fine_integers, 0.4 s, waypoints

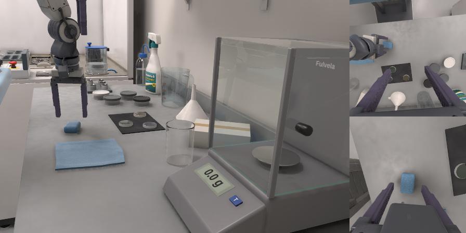R 537 33 956, 3 12 -99, 96 -28 0, 66. L 590 152 1190, 0 0 -100, 0 100 0, 80. Camera 483 -924 1243, 36 89 -30, 93 -36 4
53664,3329,95637,-24479,-18431,-1512,6600,59007,15204,118975,-1,31415,1,8000

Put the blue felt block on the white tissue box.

53692,3296,92522,-24481,-18426,-1508,6600,59000,15194,118988,1,31415,1,8000
